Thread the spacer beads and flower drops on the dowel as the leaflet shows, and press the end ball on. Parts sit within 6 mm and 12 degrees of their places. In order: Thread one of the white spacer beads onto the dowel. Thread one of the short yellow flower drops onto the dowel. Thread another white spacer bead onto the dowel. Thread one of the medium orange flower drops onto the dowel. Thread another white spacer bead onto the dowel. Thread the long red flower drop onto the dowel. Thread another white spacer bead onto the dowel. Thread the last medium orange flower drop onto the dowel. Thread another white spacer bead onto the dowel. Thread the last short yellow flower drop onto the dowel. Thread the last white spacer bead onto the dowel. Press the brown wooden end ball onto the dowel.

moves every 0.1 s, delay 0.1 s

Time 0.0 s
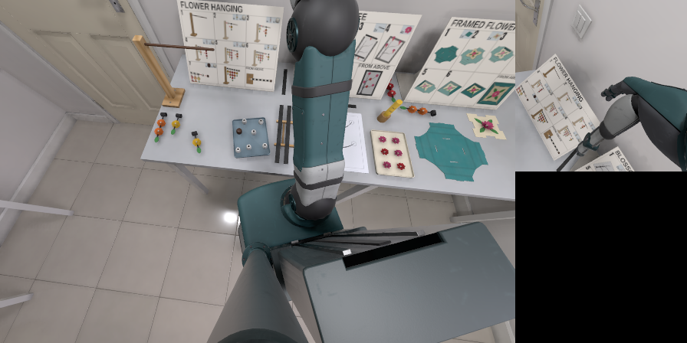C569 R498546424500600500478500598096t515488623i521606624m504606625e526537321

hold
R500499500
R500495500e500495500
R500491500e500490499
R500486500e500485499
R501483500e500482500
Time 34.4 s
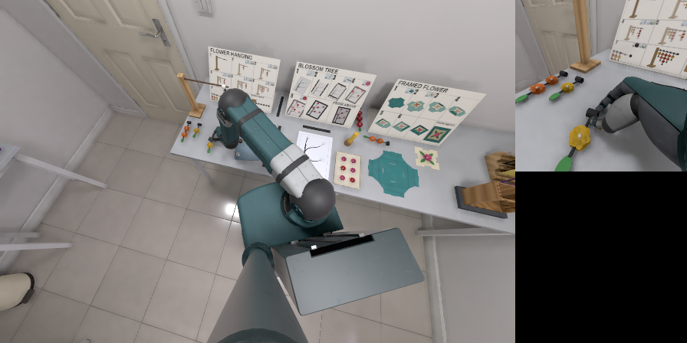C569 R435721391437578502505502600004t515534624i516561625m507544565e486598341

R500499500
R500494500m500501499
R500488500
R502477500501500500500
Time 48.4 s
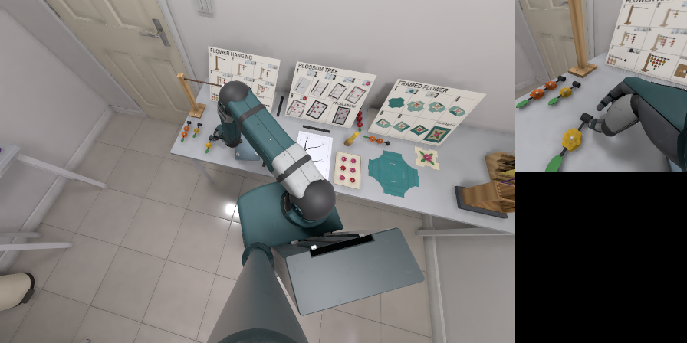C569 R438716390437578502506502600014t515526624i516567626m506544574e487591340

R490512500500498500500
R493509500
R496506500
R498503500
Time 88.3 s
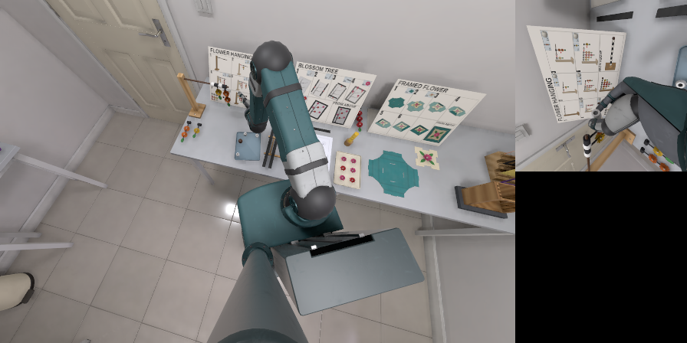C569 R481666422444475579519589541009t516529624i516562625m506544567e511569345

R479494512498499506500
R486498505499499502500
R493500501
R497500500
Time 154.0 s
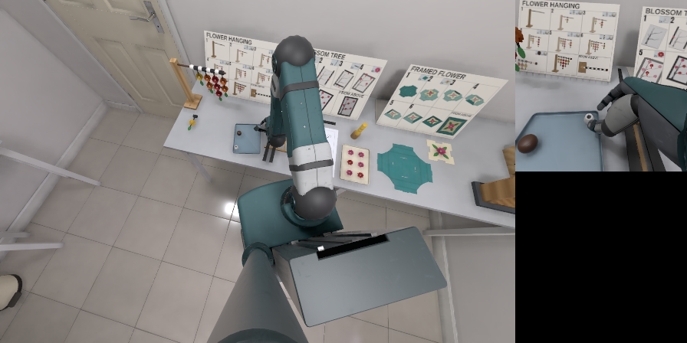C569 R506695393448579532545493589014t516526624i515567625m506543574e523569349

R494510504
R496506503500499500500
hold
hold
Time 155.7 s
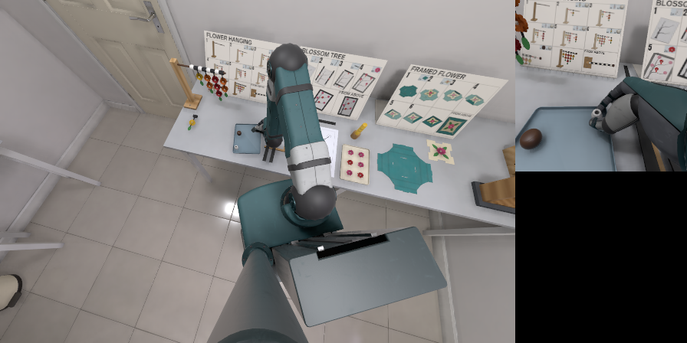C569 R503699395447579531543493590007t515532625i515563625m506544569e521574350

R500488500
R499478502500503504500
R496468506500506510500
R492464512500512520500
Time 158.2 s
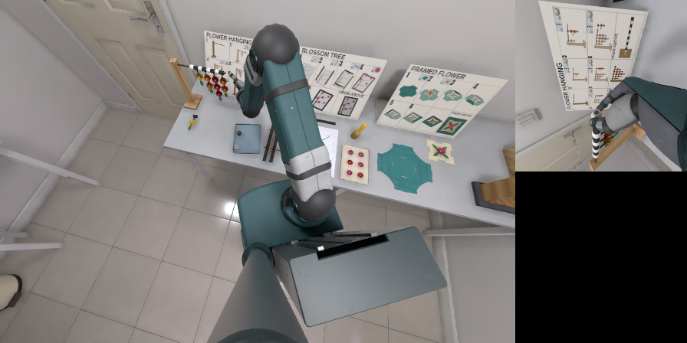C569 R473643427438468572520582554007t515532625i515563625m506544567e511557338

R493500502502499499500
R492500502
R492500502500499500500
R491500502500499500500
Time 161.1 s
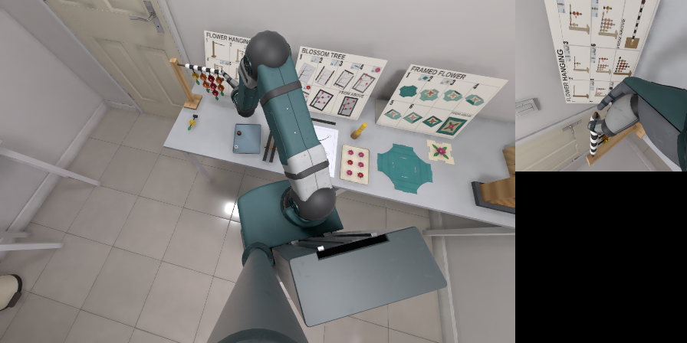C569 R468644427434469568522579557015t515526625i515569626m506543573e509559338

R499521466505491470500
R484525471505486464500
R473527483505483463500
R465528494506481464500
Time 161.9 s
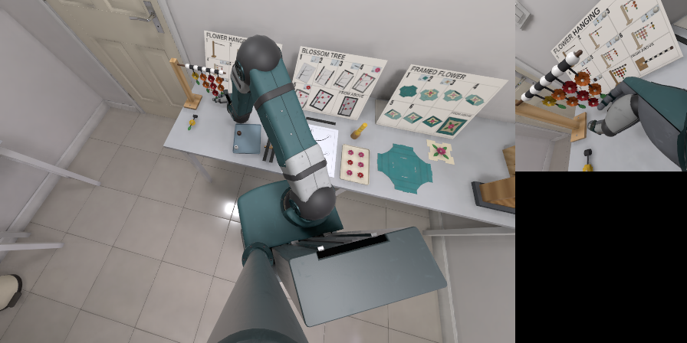C569 R450666414413534534545533583015t515526625i515568626m506544574e502563337

R455528506507475469500
R456529505507476472500
R458531505506478476500
R465530504504484484500
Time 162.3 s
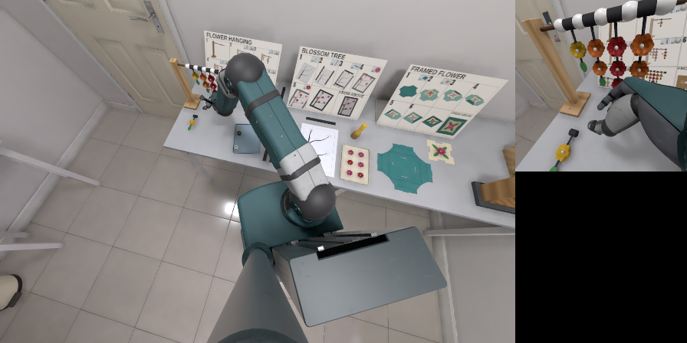C569 R432680416429569510521507597015t515526625i515568626m506544574e494573339

R473526502502490492500
R483519501
R490512501500498500500
R496505501
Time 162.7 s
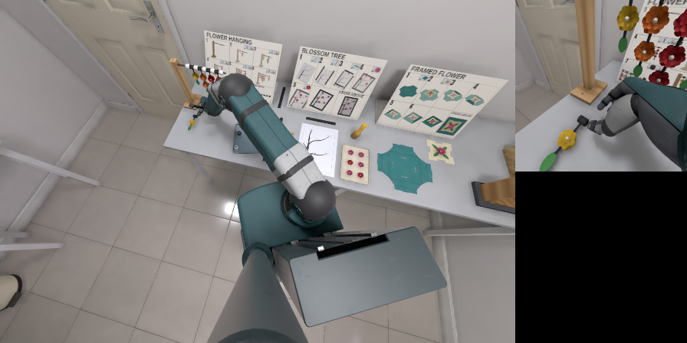C569 R420692417440580502505502600015t515526625i515568626m506544574e488586340

hold
hold
hold
R500500500500500500500
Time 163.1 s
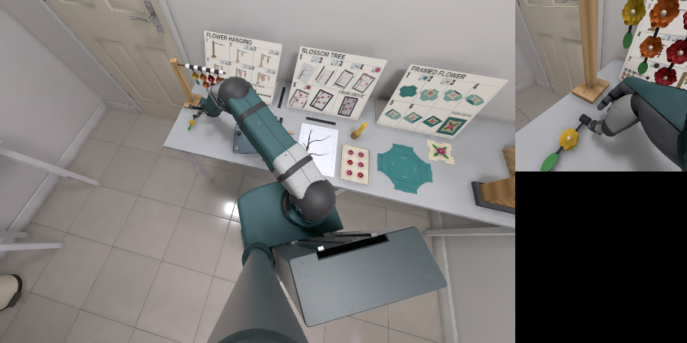C569 R419693417440580501504502600015t515526625i515568626m506544574e488588340

hold
R499501500
R498503500
R496507500
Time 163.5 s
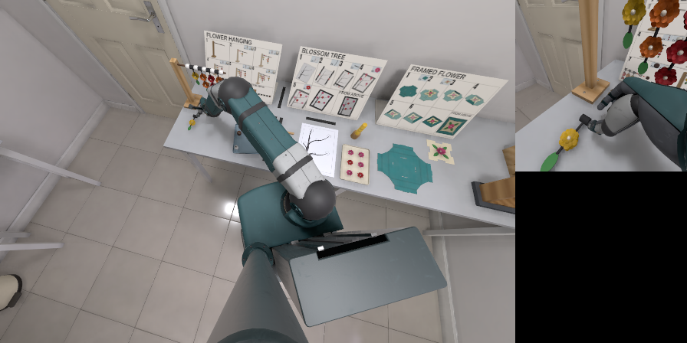C569 R418693417439580501504502600015t515526625i515568626m506544574e487588340

R493511500500499500500
R490513500
R489514500500499500500
R491511500501499500500
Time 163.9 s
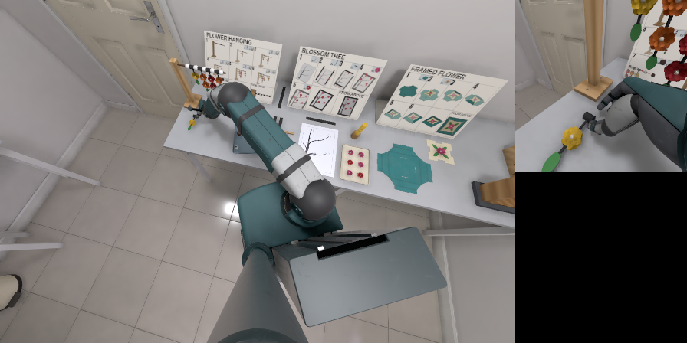C569 R415698417439580500503502600015t515526625i515568626m506544574e486595340

R494507500501499500500
R497504500
hold
hold
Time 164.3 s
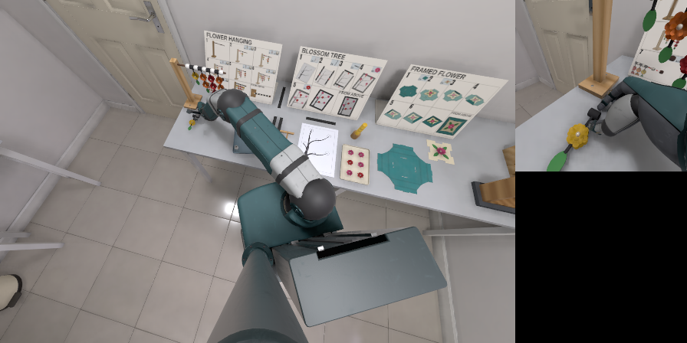C569 R413701417440580500502501600015t515526625i515568626m506544574e485598340

hold
Ri501500500
hold
Rt500499499
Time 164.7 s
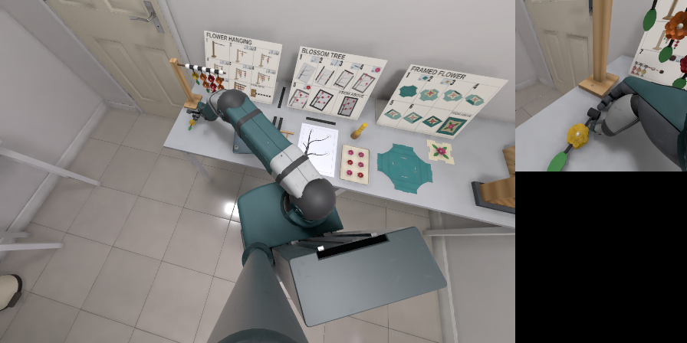C569 R413701417439580500502501600015t515526625i515568626m506544574e485598340

Rt501499499
hold
Ri499500500
Rt500500501i500499500
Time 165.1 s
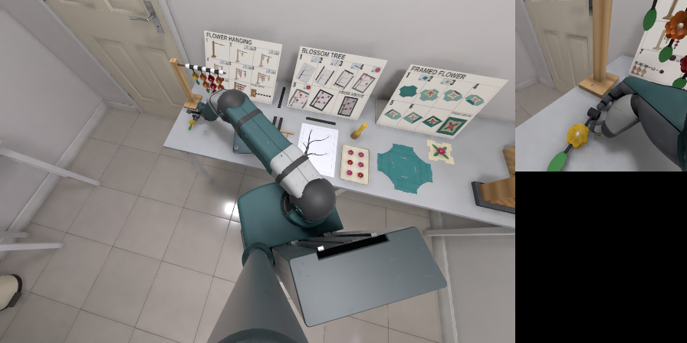C569 R413701417439580500502501600016t515525624i516568626m506544574e485598340

Rt500504501i500495500
R499499501i500494500
Rt500506500i500494500
Rt499506500i500494500
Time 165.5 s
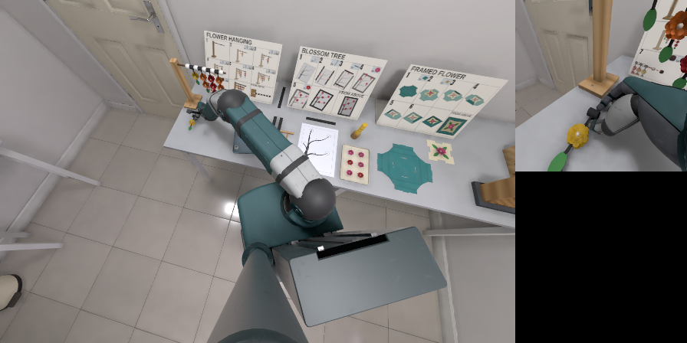C569 R413701417439580500502501600012t516527625i516565626m506544574e485598340

Rt499505500i500494500
hold
Rt501504498i501495498
Rt501508497i502492497m500500497
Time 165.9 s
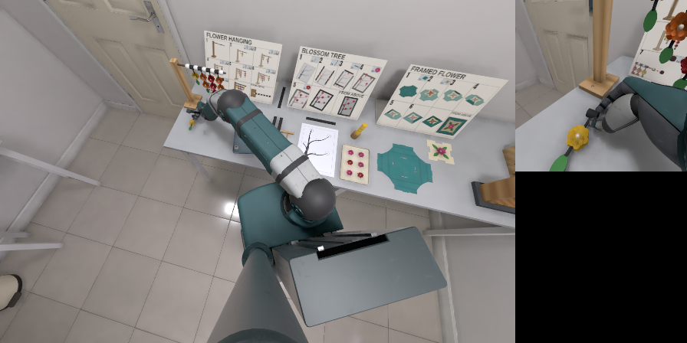C569 R412701417439580500502501600006t515531625i515561626m506544574e485598340

Rt501511496i502490496
Rm500500497
Rm500500497
Rm500500497
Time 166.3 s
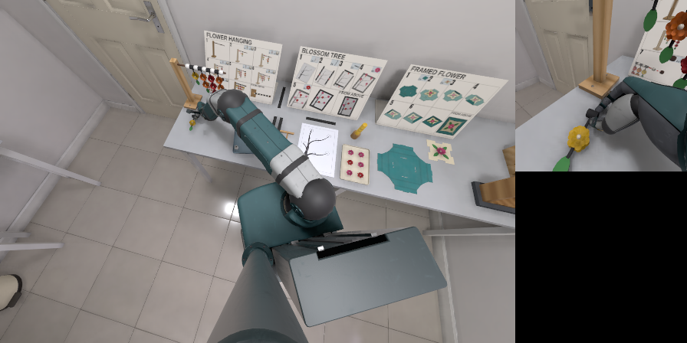C569 R412701417439580500502501600004t515532624i516559625m506544571e485598340

Rm500500497
hold
Rm500500497
hold
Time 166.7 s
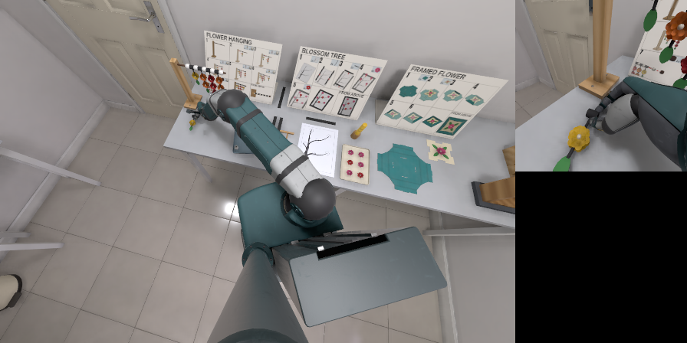C569 R412701417439580500502501600004t515532624i516559625m506544568e485598340

hold
Rm500500497
hold
hold
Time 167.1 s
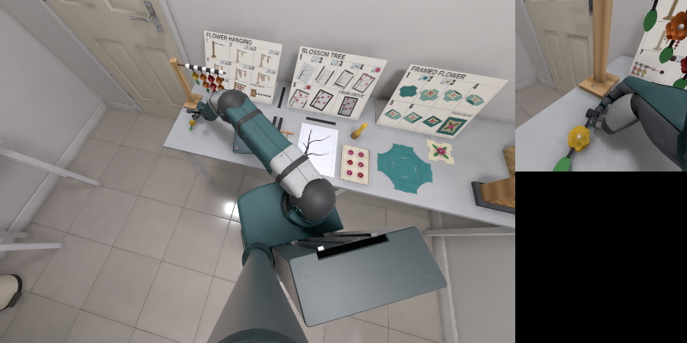C569 R412701417439580500502501600004t515532624i516559625m507544565e485598340

R500496500m500501499
R500491500
R502481499
R505471499502500500500
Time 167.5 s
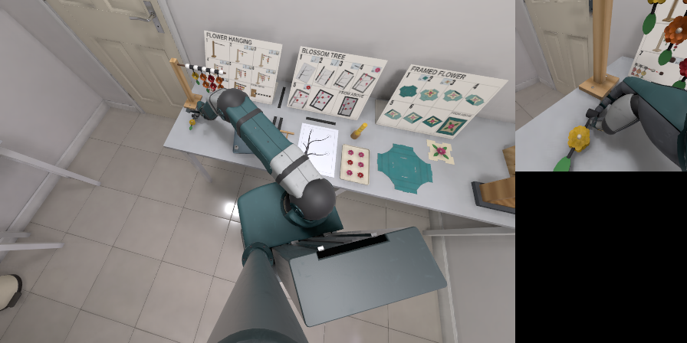C569 R412699417439580500502501600005t515532624i516559625m507545563e485596340

R516464498507499501500
R529463496514498502500
R540465494519497502500
R546468492523498501500
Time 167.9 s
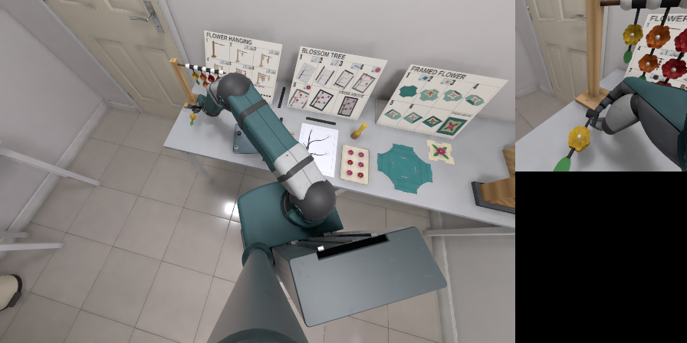C569 R420685417438578508500490600005t515532624i516559625m507545563e489582339

R548471491524499500500
R548472492525500499500t502510498
R548472492525501499500
R548472492525503498500
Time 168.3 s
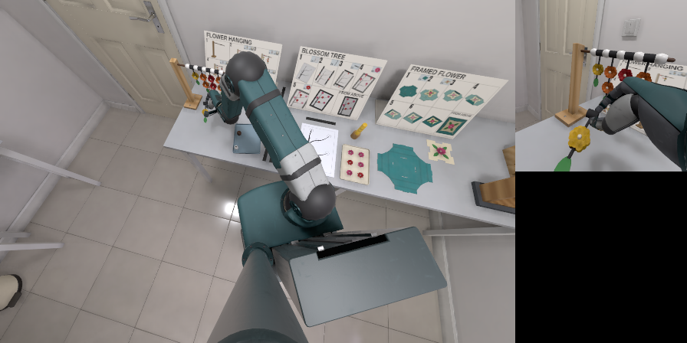C569 R443670414438570537499452588005t515532624i516559625m507545563e499568339

R549471492526504497500
R549472493526506497500
R548472496526507496500
R548473500527509495500
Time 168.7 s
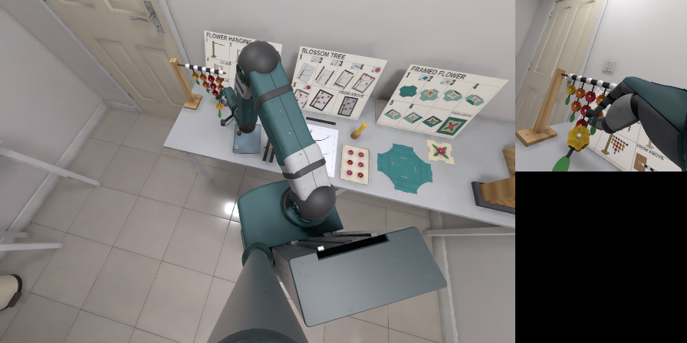C569 R464656412445553564501423564004t516533624i516559625m507545563e506566341

R542474511528511494500
R534476524527511494500
R517482530522509495500
R498488529515504497500
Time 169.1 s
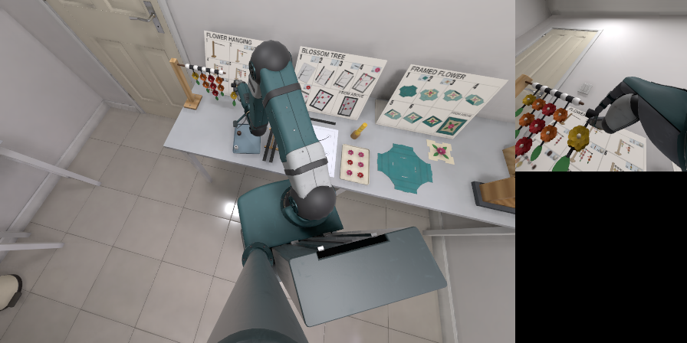C569 R479646417459531586500406535004t516533624i516559625m507545563e511570345

R488494520508501499500
R487498510504499499500
R492500504
R497500501
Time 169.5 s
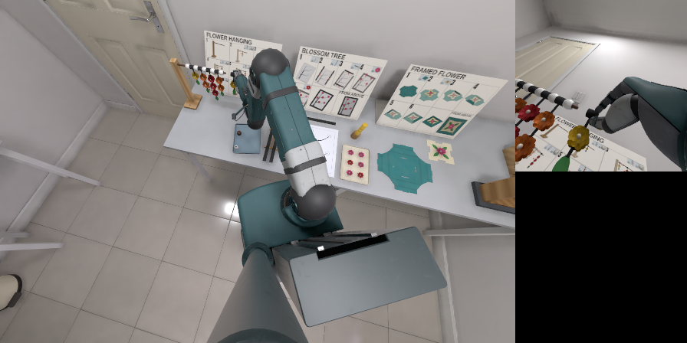C569 R476642426462519591498402520004t516533624i516559625m507545563e510575348

hold
hold
hold
hold
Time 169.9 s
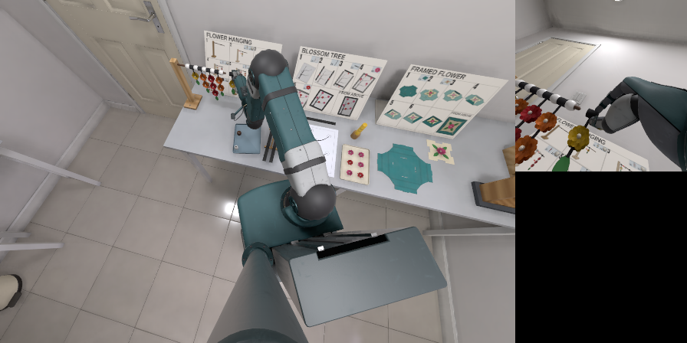C569 R475642426462519591498402520004t516533624i516559625m507545563e509576348

hold
hold
hold
hold
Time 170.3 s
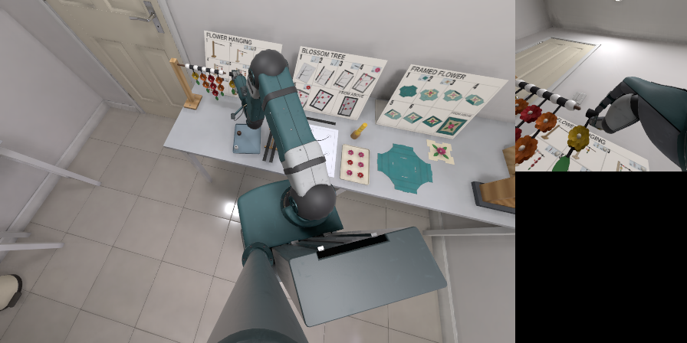C569 R475642426462519591498402520004t516533624i516559625m507545563e509576348

hold
hold
hold
hold
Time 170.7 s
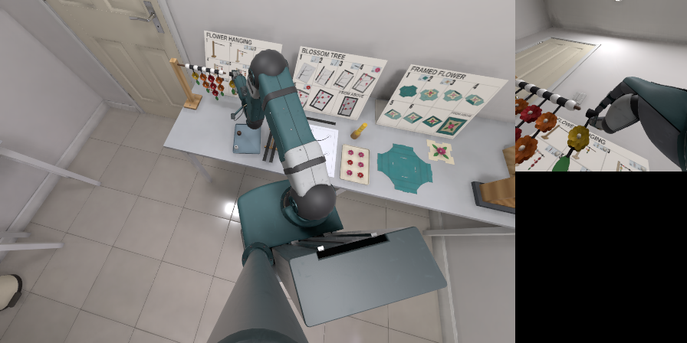C569 R475642426462519591498402520004t516533624i516559625m507545563e509576348

hold
hold
hold
hold
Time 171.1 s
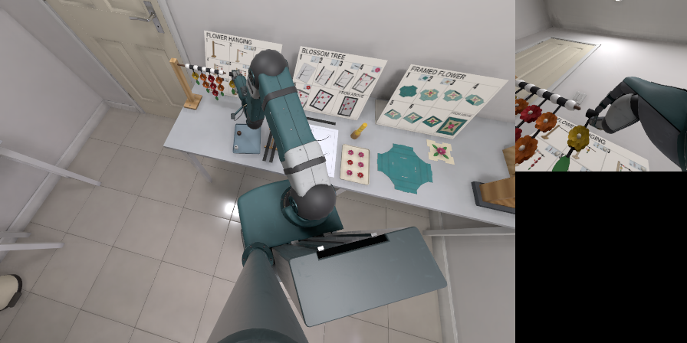C569 R475642426462519591498402520004t516533624i516559625m507545563e509576348

hold
hold
hold
hold
